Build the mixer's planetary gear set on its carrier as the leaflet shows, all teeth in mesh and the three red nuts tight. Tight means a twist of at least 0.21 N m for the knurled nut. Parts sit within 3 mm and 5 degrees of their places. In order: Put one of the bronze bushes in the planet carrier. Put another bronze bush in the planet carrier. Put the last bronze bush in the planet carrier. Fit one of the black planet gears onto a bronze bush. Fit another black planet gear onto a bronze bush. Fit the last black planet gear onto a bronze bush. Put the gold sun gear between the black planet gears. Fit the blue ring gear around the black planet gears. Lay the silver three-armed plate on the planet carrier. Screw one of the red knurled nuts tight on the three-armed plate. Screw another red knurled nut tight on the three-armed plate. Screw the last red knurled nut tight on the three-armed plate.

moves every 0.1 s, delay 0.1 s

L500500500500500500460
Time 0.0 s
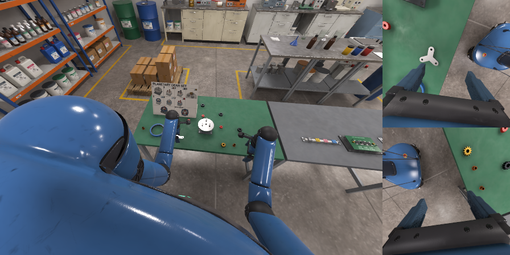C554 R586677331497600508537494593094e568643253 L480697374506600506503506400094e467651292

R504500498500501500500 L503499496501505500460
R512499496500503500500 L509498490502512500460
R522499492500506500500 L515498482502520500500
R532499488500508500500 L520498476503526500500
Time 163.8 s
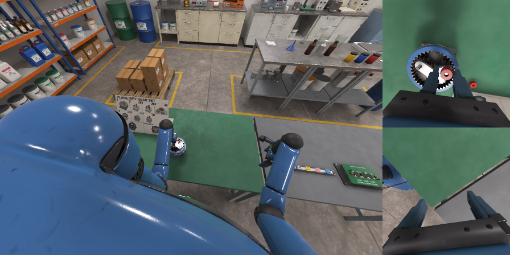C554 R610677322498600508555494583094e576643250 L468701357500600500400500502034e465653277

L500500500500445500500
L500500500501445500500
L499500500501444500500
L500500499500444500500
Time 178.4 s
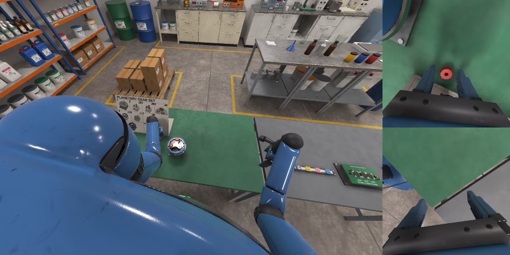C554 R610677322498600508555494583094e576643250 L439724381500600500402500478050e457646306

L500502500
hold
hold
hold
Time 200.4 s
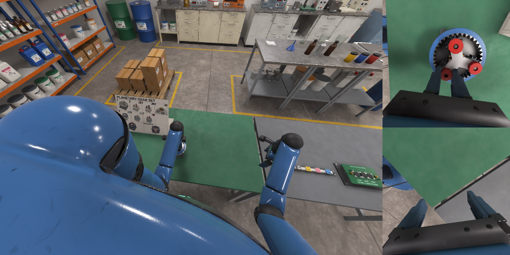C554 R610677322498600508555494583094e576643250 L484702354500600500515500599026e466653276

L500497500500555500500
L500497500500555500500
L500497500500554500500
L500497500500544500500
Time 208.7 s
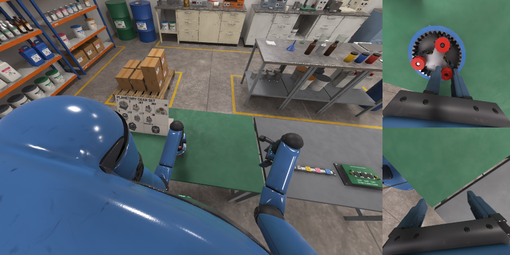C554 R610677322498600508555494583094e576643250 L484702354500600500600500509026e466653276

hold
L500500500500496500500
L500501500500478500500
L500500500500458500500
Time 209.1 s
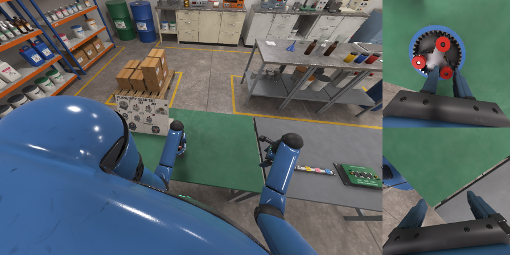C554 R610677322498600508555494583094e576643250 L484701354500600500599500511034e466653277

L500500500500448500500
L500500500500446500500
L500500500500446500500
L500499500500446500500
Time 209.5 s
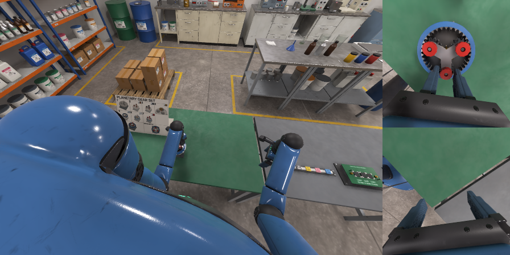C554 R610677322498600508555494583094e576643250 L484701354500600500568500574034e466653277

L500499500500447500500
L500500500500447500500
L500500499500446500500
L500500499500446500500
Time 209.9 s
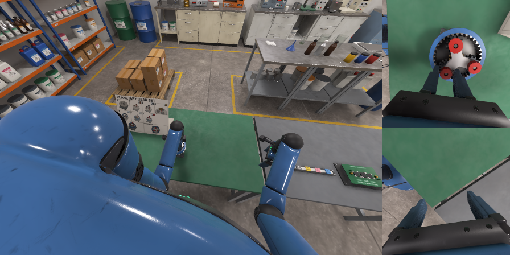C554 R610677322498600508555494583094e576643250 L484701354500600500493500600034e466653277

L500500500500447500500
L500500500500447500500
L499499500500446500500
L499499500500446500500
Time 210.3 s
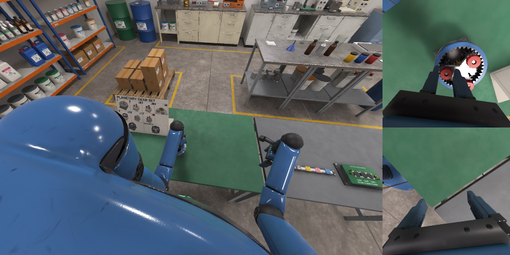C554 R610677322498600508555494583094e576643250 L484701354500600500423500563034e466653277

L500500500500446500500
L500500500500446500500
L500500500500447500500
L500499500500450500500
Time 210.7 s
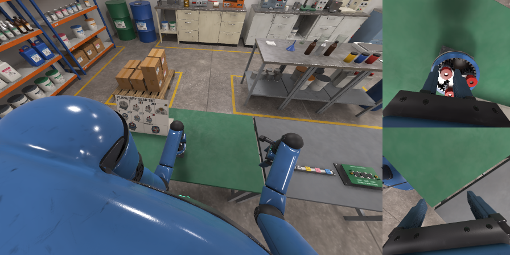C554 R610677322498600508555494583094e576643250 L484701354499600500401499487034e466653277

L500499499500463500500
L500500500501479500500
L500500500501491500500
hold
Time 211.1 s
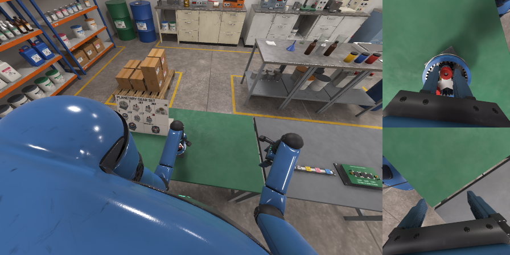C554 R610677322498600508555494583094e576643250 L484701354499600500423500436034e466653277

hold
L500500499500500499482
hold
hold
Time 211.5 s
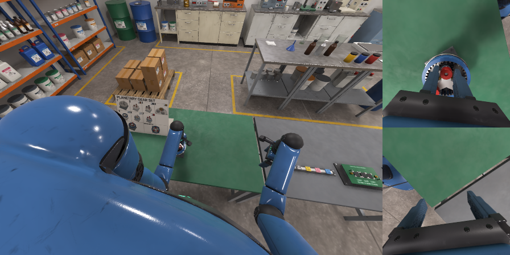C554 R610677322498600508555494583094e576643250 L484701354500600500425500434034e466653277

hold
hold
hold
L500500500499504501500
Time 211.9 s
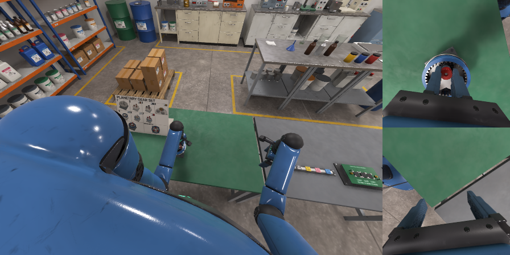C554 R610677322498600508555494583094e576643250 L484701354500600501425501434026e466653276

L500500500499521501500
L500500500500539500500
L500500500500547500500
L500500500500549500500
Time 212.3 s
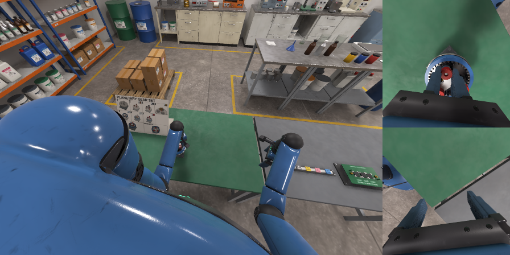C554 R610677322498600508555494583094e576643250 L484701354500600500408500460026e466653277

L500500500500550500500
L500500500500550500500
L500499500500549500500
L500499500500549500500
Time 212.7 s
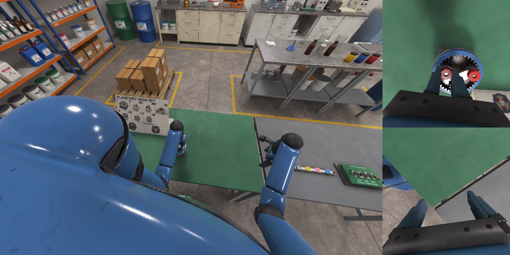C554 R610677322498600508555494583094e576643250 L484701354500600500406500533026e466653277

L500499500500549500500
L500499500500549500500
L500499500500549500500
L500499500500549500500
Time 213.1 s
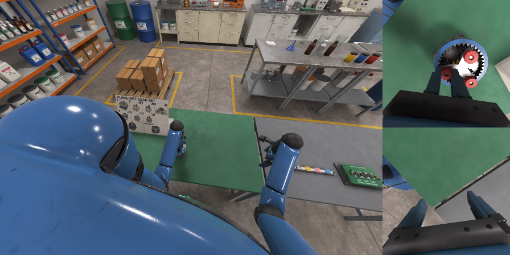C554 R610677322498600508555494583094e576643250 L484701354500600500453500588026e466653277

L500499500500550500500
L500499500500549500500
L500499500500543500500
L500499500500536500500
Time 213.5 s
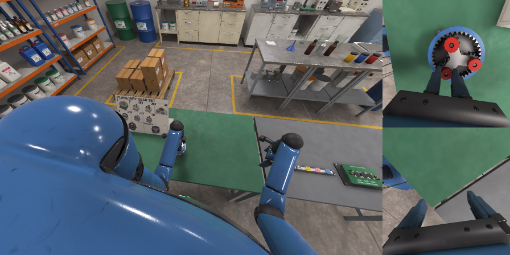C554 R610677322498600508555494583094e576643250 L484701354500600500526500597026e466653277

L500499500500529500500
L500499500500523500500
L500499500500513500500
hold
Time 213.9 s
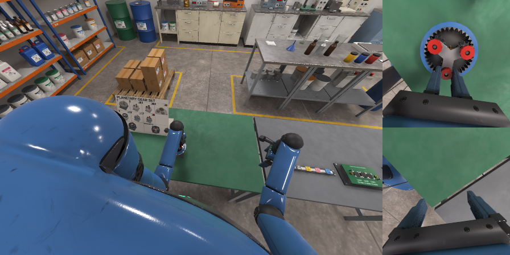C554 R610677322498600508555494583094e576643250 L484701354500600500565500576026e466653277

hold
L500499500500501500515
L500499500500501500510
hold
hold
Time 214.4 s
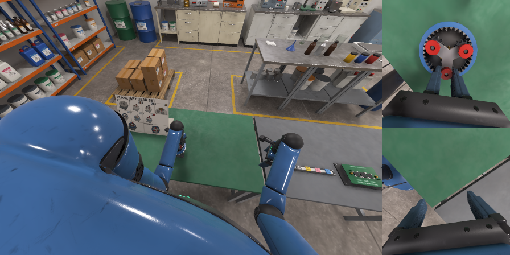C554 R610677322498600508555494583094e576643250 L484701354500600500568500574027e466653277

L500499499
L500492499
L501485499500499500540
L504482496501497499540
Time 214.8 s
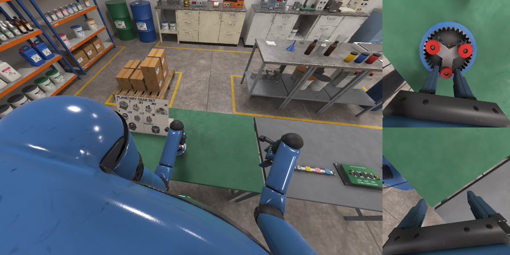C554 R610677322498600508555494583094e576643250 L484700354500600500568500573036e466653277

L509483491503493498540
L517486482505487496540
L523487475506482494540
L527486471506478492531
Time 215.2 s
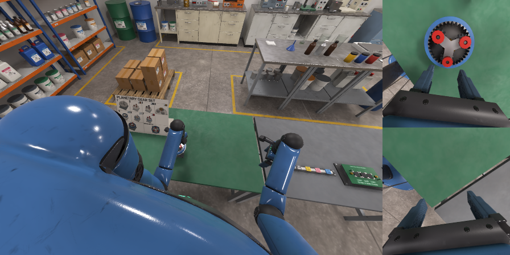C554 R610677322498600508555494583094e576643250 L488693350503600505559495580063e465653272

L530486470507476491500
L530487470506477490500
L527487472505479490500
L521490479504483492500
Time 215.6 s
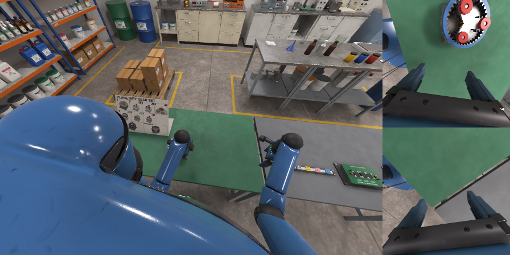C554 R610677322498600508555494583094e576643250 L501687337512598517527480594094e459652259

L514493486502489494500
L508497493501495496500
hold
L500500500
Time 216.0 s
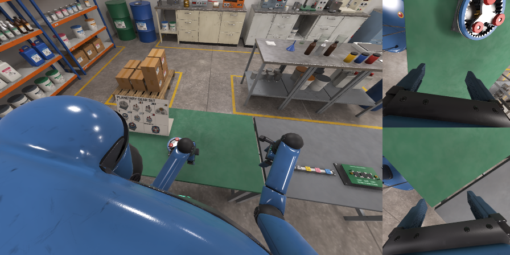C554 R610677322498600508555494583094e576643250 L507683330517596524508474596094e453651254

hold
hold
hold
hold
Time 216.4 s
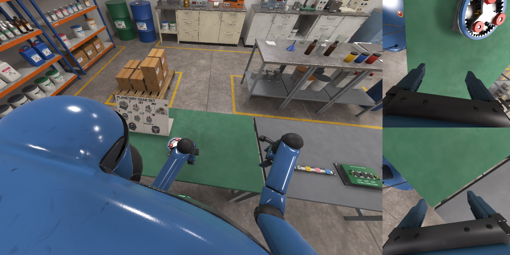C554 R610677322498600508555494583094e576643250 L507683330517596524508474596094e453651254

hold
hold
hold
hold
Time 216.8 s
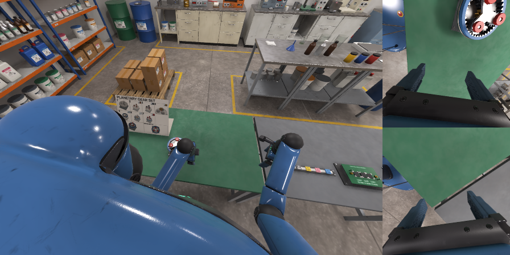C554 R610677322498600508555494583094e576643250 L507683330517596524508474596094e453651254

done
